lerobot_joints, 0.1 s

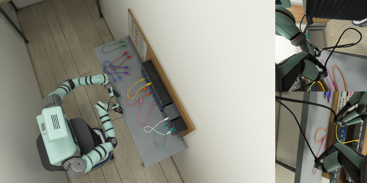R joints 64 -1 -71 81 53 -140 93, 462 57 909, 26 -66 -70, 93 37 0, 0, tips 12 30 104, 14 48 105, 6 37 54. L joints 25 41 -11 103 109 -83 -80, 495 190 940, 65 -28 -71, 41 91 1, 1, tips 13 -30 104, 13 -48 106, 6 -38 53. Torso joints 281. Base. Camera 367 -385 2576, 17 31 -94, 90 -43 2
{"right_j1.pos": 63.8, "right_j2.pos": -0.6, "right_j3.pos": -70.5, "right_j4.pos": 81.2, "right_j5.pos": 52.6, "right_j6.pos": -139.5, "right_j7.pos": 92.9, "right_grip.pos": 0, "right_thumb_x.pos": 12.3, "right_thumb_y.pos": 29.9, "right_thumb_z.pos": 104.1, "right_index_x.pos": 13.9, "right_index_y.pos": 47.9, "right_index_z.pos": 105.1, "right_middle_x.pos": 5.5, "right_middle_y.pos": 36.9, "right_middle_z.pos": 53.6, "left_j1.pos": 25.1, "left_j2.pos": 41.2, "left_j3.pos": -11.1, "left_j4.pos": 103.3, "left_j5.pos": 109.1, "left_j6.pos": -83.1, "left_j7.pos": -80.2, "left_grip.pos": 1, "left_thumb_x.pos": 12.6, "left_thumb_y.pos": -29.8, "left_thumb_z.pos": 104.0, "left_index_x.pos": 13.5, "left_index_y.pos": -48.4, "left_index_z.pos": 106.0, "left_middle_x.pos": 5.6, "left_middle_y.pos": -37.5, "left_middle_z.pos": 52.6, "t1.pos": 281.0, "forward.pos": 0.0, "left.pos": 0.0, "turn_left.pos": 0.0}

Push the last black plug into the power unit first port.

{"right_j1.pos": 65.0, "right_j2.pos": 9.2, "right_j3.pos": -70.9, "right_j4.pos": 95.4, "right_j5.pos": 54.6, "right_j6.pos": -136.4, "right_j7.pos": 86.4, "right_grip.pos": 0, "right_thumb_x.pos": 17.7, "right_thumb_y.pos": 54.9, "right_thumb_z.pos": 92.1, "right_index_x.pos": 18.2, "right_index_y.pos": 23.4, "right_index_z.pos": 92.5, "right_middle_x.pos": 5.5, "right_middle_y.pos": 37.7, "right_middle_z.pos": 52.3, "left_j1.pos": 24.4, "left_j2.pos": 41.4, "left_j3.pos": -11.5, "left_j4.pos": 111.0, "left_j5.pos": 99.2, "left_j6.pos": -78.3, "left_j7.pos": -67.6, "left_grip.pos": 0, "left_thumb_x.pos": 15.6, "left_thumb_y.pos": -49.8, "left_thumb_z.pos": 96.0, "left_index_x.pos": 17.5, "left_index_y.pos": -27.4, "left_index_z.pos": 97.0, "left_middle_x.pos": 5.6, "left_middle_y.pos": -37.6, "left_middle_z.pos": 52.6, "t1.pos": 280.8, "forward.pos": 0.0, "left.pos": 0.2, "turn_left.pos": 0.0}
